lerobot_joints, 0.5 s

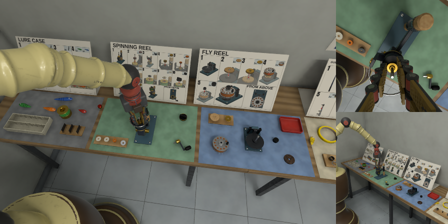R joints 46 17 20 98 0 44 117, 417 -403 168, 0 0 -100, 28 -96 0, 20. Torso joints 157. Base. Camera -58 -470 932, 54 -7 -84, -17 -99 -2
{"j1.pos": 46.2, "j2.pos": 17.4, "j3.pos": 19.8, "j4.pos": 98.4, "j5.pos": 0.1, "j6.pos": 44.1, "j7.pos": 117.4, "grip.pos": 15, "t1.pos": 157.3, "forward.pos": 0.0, "left.pos": 0.0, "turn_left.pos": 0.0}

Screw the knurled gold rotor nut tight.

{"j1.pos": 46.1, "j2.pos": 17.1, "j3.pos": 20.1, "j4.pos": 98.1, "j5.pos": -0.2, "j6.pos": 44.1, "j7.pos": 156.1, "grip.pos": 26, "t1.pos": 157.3, "forward.pos": 0.0, "left.pos": -0.1, "turn_left.pos": 0.0}
